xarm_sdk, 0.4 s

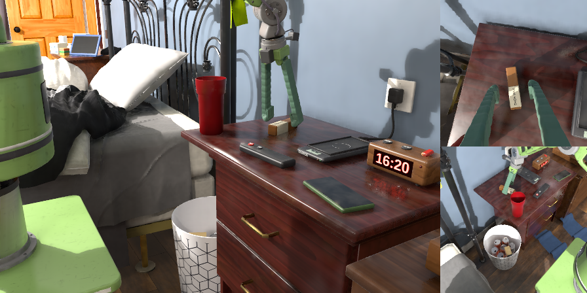R 849 -79 777, 24 8 -97, 32 -95 0, 80. Camera 117 -1016 1067, 46 83 -31, 87 -48 -1
arm.set_servo_cartesian([848.7, -78.7, 777.3, -180.0, -14.9, 18.9])
arm.set_gripper_position(486)

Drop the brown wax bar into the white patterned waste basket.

arm.set_servo_cartesian([854.8, -76.9, 754.1, -180.2, -15.3, 18.9])
arm.set_gripper_position(354)
